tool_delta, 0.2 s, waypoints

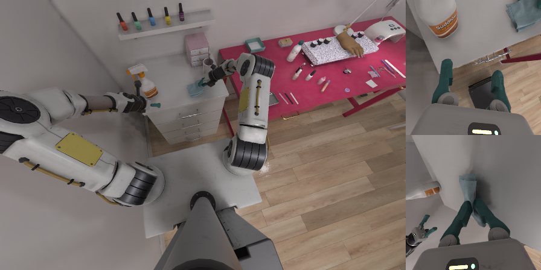R -12 683 604, -72 69 2, 68 71 18, 3. L -274 608 416, 19 81 55, 94 0 -33, 72. Camera 725, 0 93 36, 100 0 0

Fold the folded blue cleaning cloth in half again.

R502518496499500500498 L500500500501500499500
